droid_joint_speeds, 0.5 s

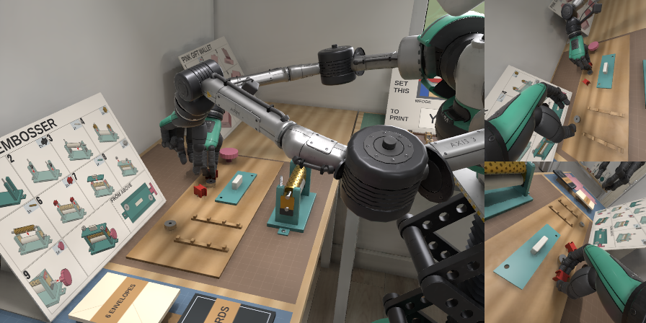R joints 88 32 -86 45 121 -69 -78, 644 -202 771, -1 0 -100, 15 99 0, 16, tips 15 30 125, 23 62 125, 7 61 125, -10 40 66, -21 39 59. L joints 90 30 -68 73 88 -67 -21, 639 59 915, 0 0 -100, -50 87 0, 40, tips 15 -19 124, 23 -74 125, 6 -74 125, -10 -40 66, -21 -39 60. Torso joints 180. Base. Camera 459 859 1295, 9 -90 -42, -99 -10 1

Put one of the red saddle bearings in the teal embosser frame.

[0.10, 0.04, -0.10, 0.07, 0.08, 0.00, 0.05, 1.00, 0.005, 0.034, -0.015, -0.002, -0.017, -0.006, -0.001, -0.017, -0.008, 0.000, 0.000, -0.010, 0.002, 0.002, -0.007, 0.00, 0.00, 0.00, 0.00, 0.00, 0.00, 0.00, 0.59, 0.000, 0.000, 0.000, 0.000, 0.000, 0.000, 0.000, 0.000, 0.000, 0.000, 0.000, 0.000, 0.000, 0.000, 0.000, 0.001, 0.000, 0.000, 0.000]
